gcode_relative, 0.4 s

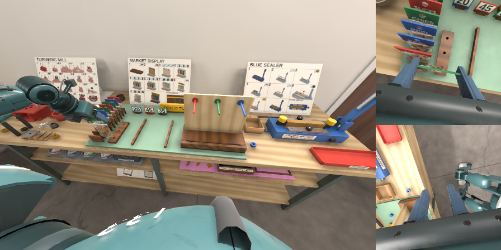R 366 -342 332, -1 0 -100, -99 -14 1, 35. L 418 498 149, 49 7 -87, 14 -99 0, 69. Base. Head 14 42. Camera 110 20 486, 72 18 -67, 24 -97 0

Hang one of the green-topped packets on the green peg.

T2 G91 G1 X5.6 Y-92.9 Z26.4 A0.0 B0.0 C0.0 S61.2
